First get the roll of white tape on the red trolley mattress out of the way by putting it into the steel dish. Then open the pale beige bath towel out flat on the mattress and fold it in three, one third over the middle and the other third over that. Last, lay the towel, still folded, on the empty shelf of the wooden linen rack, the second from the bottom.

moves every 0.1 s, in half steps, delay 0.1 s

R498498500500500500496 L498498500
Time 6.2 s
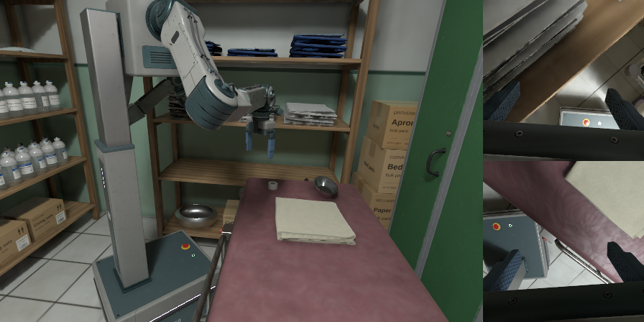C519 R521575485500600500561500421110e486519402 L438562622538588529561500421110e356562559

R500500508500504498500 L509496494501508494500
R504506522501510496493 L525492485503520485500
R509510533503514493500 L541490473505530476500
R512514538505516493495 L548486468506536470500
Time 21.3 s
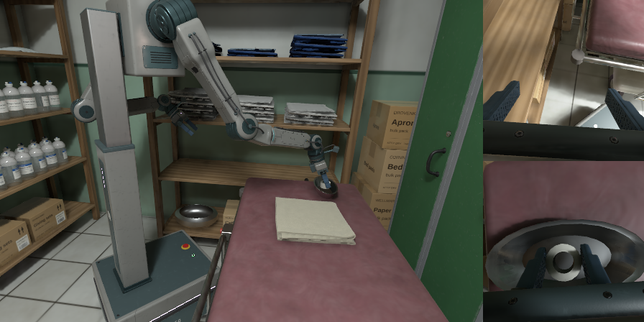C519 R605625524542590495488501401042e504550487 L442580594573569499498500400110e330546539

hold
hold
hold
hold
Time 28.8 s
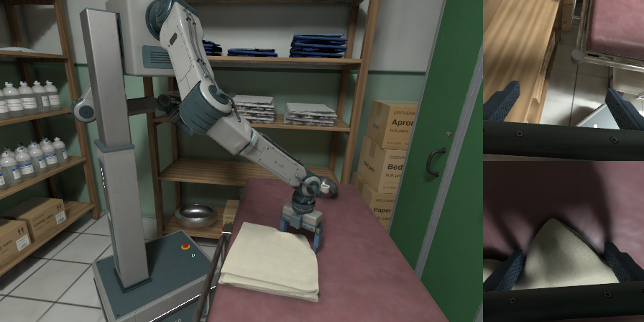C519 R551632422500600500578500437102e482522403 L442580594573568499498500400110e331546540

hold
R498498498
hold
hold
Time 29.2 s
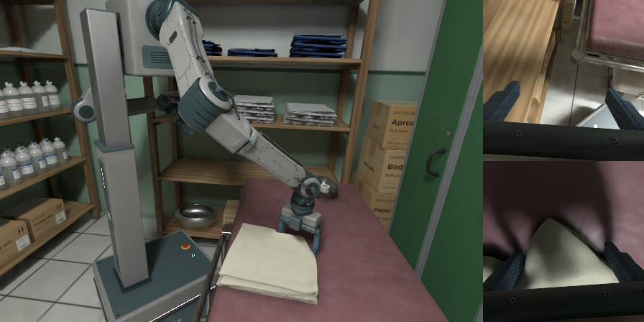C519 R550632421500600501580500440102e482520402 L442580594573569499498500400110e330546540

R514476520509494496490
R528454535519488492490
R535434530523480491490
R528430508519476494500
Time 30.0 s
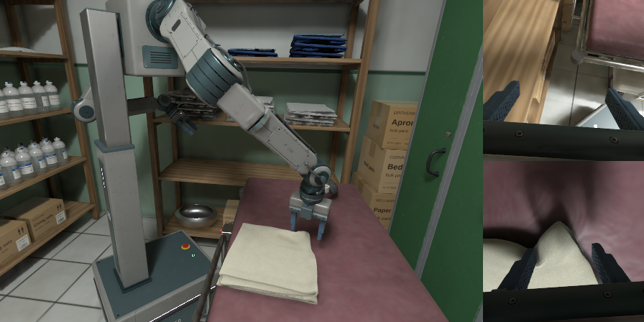C519 R555618419502599513589504455060e488505395 L442580594573568499498500400110e330546540

R483478379493474504500
R483482375492474502494
R482484373494474499500
R482484373493474497493
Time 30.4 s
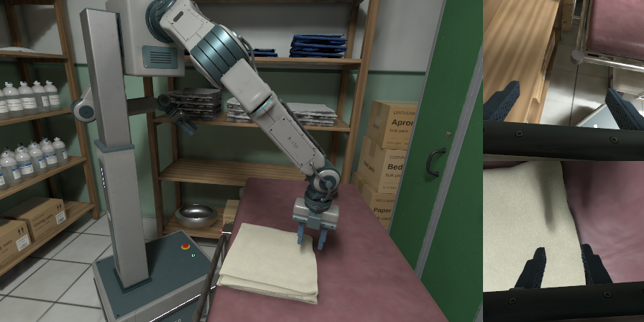C519 R553615399499600509595504468045e491495392 L442580594573568499498500400110e330546540

R483486375495472495500
R486484382495472495500
R491488416497480495500
hold
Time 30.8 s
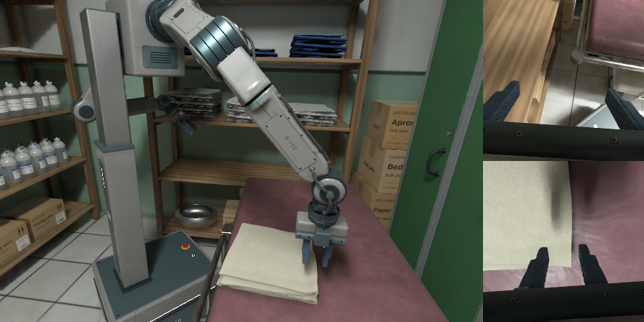C519 R551613379500600507599501483038e491491391 L442580594573568499498500400110e330546540

R497496486498496498500
R498496498
hold
hold
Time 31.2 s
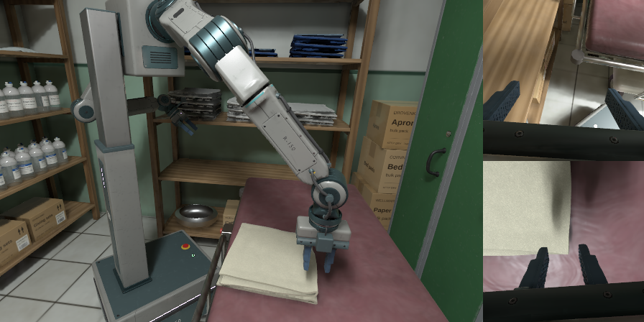C519 R550612376501600506599500486038e491491390 L442580594573568499498500400110e330546540

R484514501510506498500
R470532502520512496500
R462548502524516495500
R464552501522514496500
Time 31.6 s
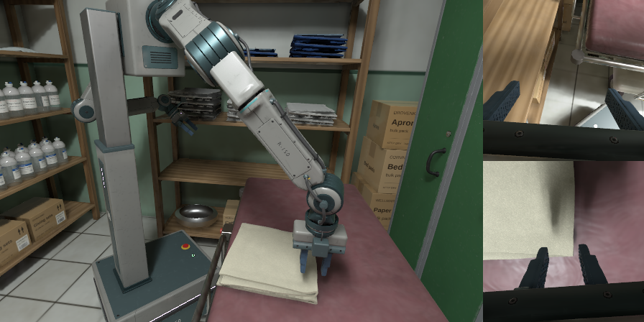C519 R548616376502599512598500482038e489493390 L442580594573569499498500400110e330546540

R474554503516510497500
R484552503
R493538506
hold
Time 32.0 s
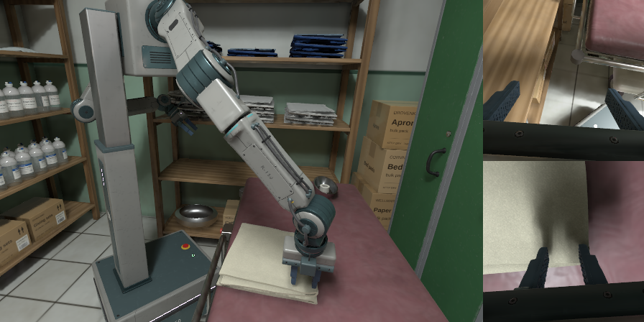C519 R544625376505598520597500477038e484506393 L442580594573568499498500400110e330546540

hold
hold
hold
hold
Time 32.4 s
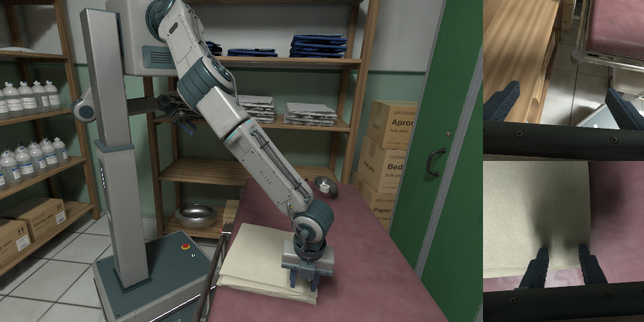C519 R544626376505598520597500477038e483510395 L442580594573568499498500400110e330546540

R500498500
R500500500
R498502500
hold
hold
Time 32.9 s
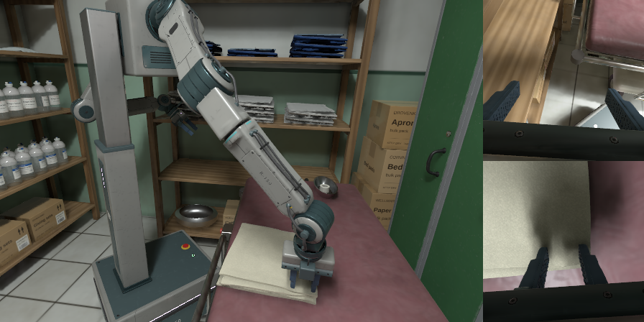C519 R544627376505598520597500477038e483510396 L442580594573568499498500400110e330546540

R498498502500500500490
hold
R500500502
hold
R500500500
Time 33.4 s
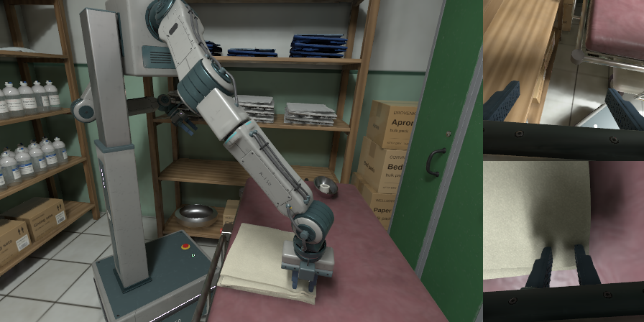C519 R544627376505598520597500477028e483510396 L442580594573568499498500400110e330546540

R498500500
R498500502500500500490
R498500502
hold
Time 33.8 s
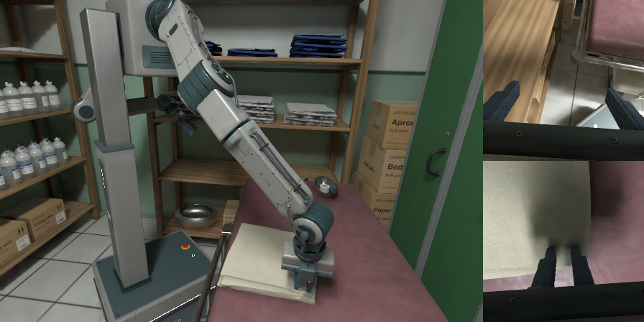C519 R544627376505598520597500477018e483511396 L442580594573568499498500400110e330546540

hold
R500500500500500500491
hold
R498502502
R498502502
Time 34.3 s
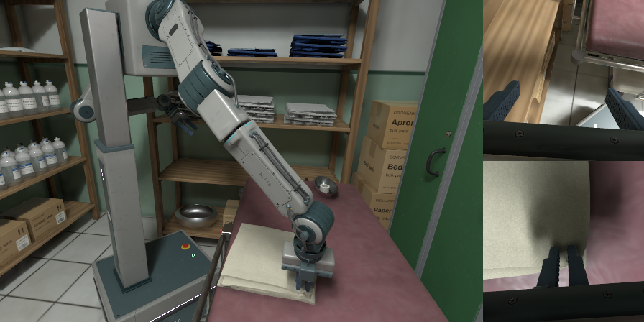C519 R544627376505598520597500477010e484511396 L442580594573568499498500400110e330546540

R498502502500500500495
R498500500500500500495
hold
hold
hold
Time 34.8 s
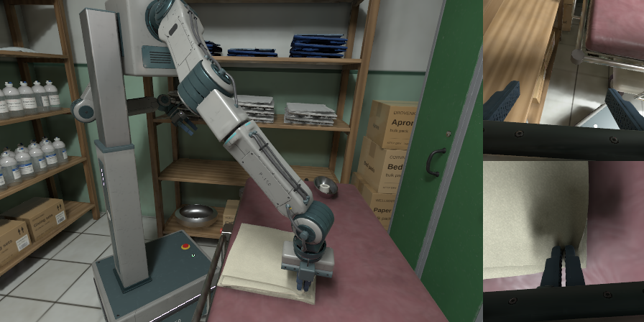C519 R544627376505598520597500477005e484511396 L442580594573568499498500400110e331546540

R500502502500500500490
hold
hold
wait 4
R500492500
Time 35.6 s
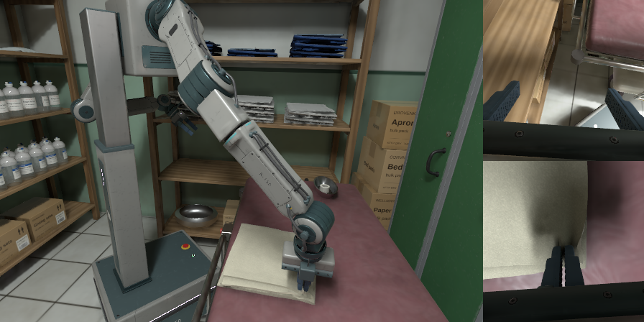C519 R544627376505598520597500477003e484511396 L442580594573568499498500400110e331546539

R498484500498500500500
R495476503494500501500
R491468506486500503500
R482458512476500505500
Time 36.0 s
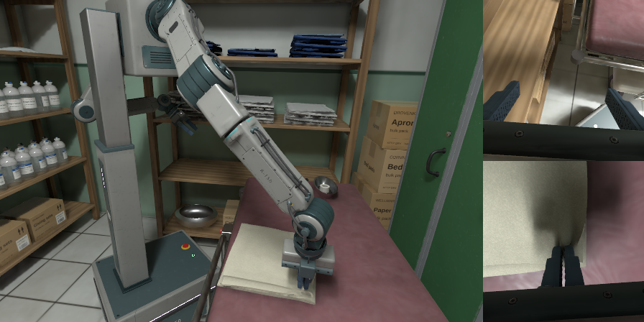C519 R544625376504598519597500477003e483508395 L442580594573569499498500400110e331546540

R473450518467500507500
R468446523461500510500
R466448525463500510500
R476464521473500508500
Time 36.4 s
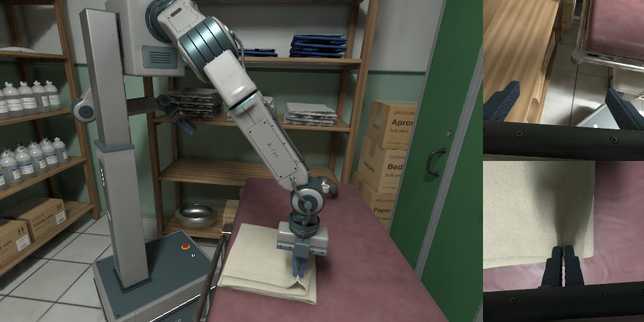C519 R540618378501600500597499477003e486492389 L442580594573568499498500400110e330546540

hold
hold
hold
hold
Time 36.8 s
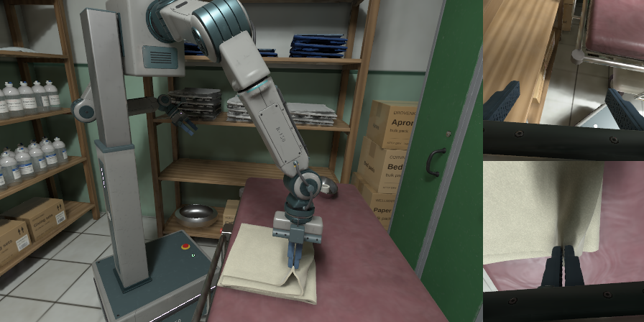C519 R538615380498600491597500477003e492482389 L442580594573569499498500400110e330546540

hold
hold
R498496502
R498496502
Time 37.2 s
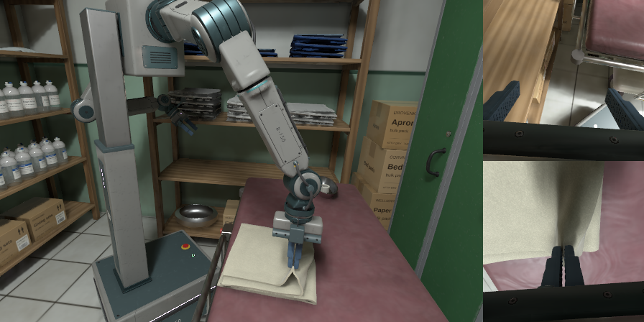C519 R538615380498600491597500477003e492482389 L442580594573568499498500400110e330546540

R498496502
hold
R498496502
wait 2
R492484510490502512500
R486472519481506524500
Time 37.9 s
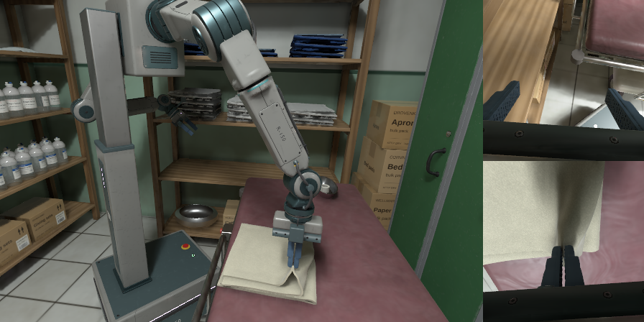C519 R537614380498600491597500477003e493482389 L442580594573568499498500400110e330546540

R479460527470510531500
R477454527463512530500
R477450527461512526500
R477448525459512521500
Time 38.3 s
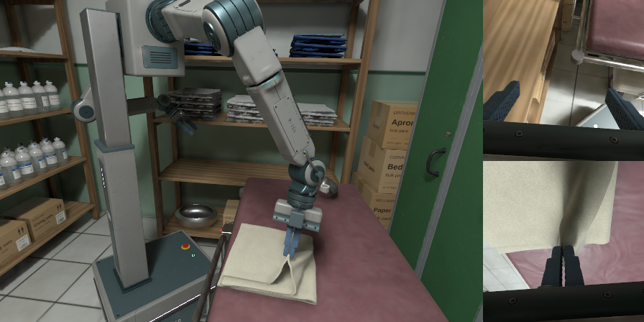C519 R534609384482595476595511471003e498479391 L442580594573569499498500400110e330546540

R475448526458512515500
R475450528457512511500
R475448530459512508500
R476448533460510506500
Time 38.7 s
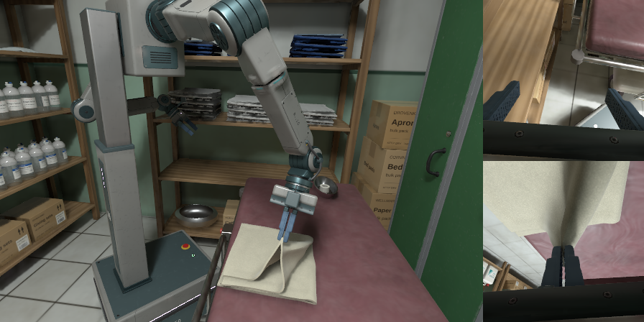C519 R531601389472585456592511462003e500478392 L442580594573569499498500400110e330546540

R476448542466508503500
R476450554470506502500
R478450572476502501500
R478452590482500500500
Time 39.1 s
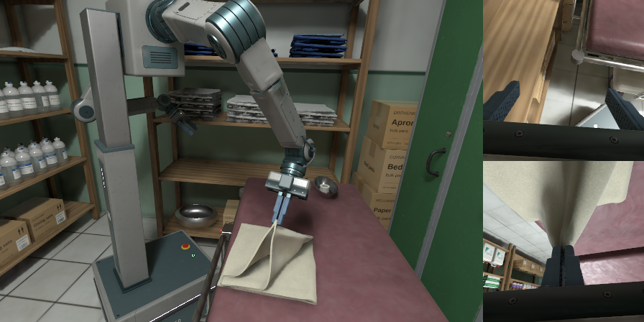C519 R527593396468575442590505457003e499482392 L442580594573569499498500400110e330546540

R479454606491496498500
R480456621498494498500
R481456628505490497500
R482460632512490498500
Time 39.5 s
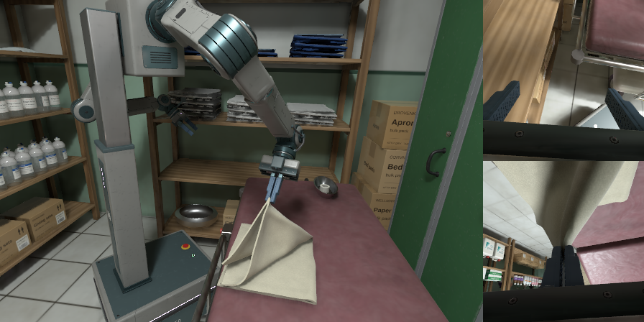C519 R524586413470572437591502459003e495490392 L442580594573569499498500400110e330546540

R488470633517488494500
R494482632521488494500
R502500630525490491500
R510518627528494488500
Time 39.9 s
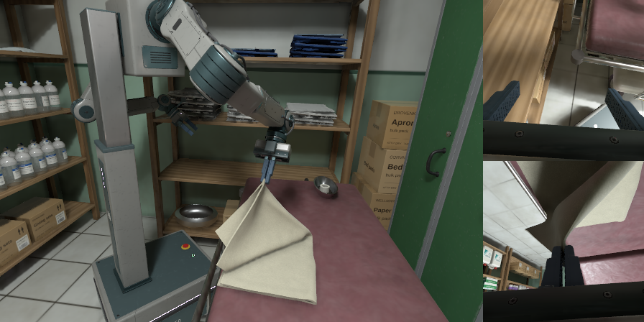C519 R522582435476579443594503465003e490503395 L442580594573569499498500400110e331546540

R517538625530496488500
R526552625532498487500
R532562624531500490500
R537568621527500490500
